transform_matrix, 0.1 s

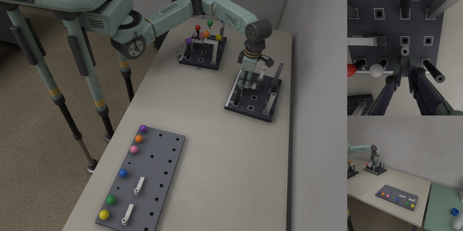R 717 43 96, 0 0 -100, -12 -99 0, 13. Base. Camera 667 -814 876, -19 60 -78, 96 28 -1
matrix: 0.993 -0.120 0.002 0.717 -0.120 -0.993 -0.001 0.043 0.002 0.000 -1.000 0.096; gripper: 0.013
base: 0.000 0.000 0.000

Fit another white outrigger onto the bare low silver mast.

matrix: 0.993 -0.120 0.003 0.717 -0.120 -0.993 -0.001 0.043 0.003 0.001 -1.000 0.095; gripper: 0.028
